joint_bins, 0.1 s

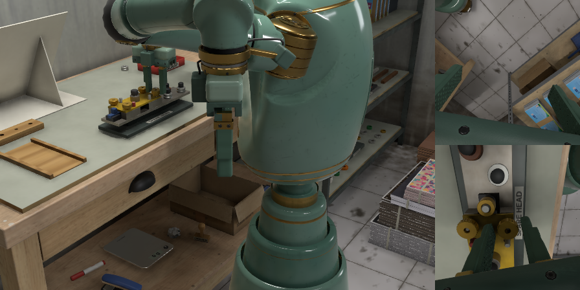R joints 87 43 -82 126 -135 116 157, 377 -154 102, 0 0 -100, -92 40 0, 33. L joints 112 15 67 111 24 128 3, 184 577 276, 0 0 -100, 0 100 0, 110. Torso joints 329. Base. Camera 181 1317 638, 2 -90 -43, -100 -1 -1

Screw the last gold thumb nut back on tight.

136 128 119 128 136 119 93 78 128 128 128 128 128 128 128 255 129 128 128 128
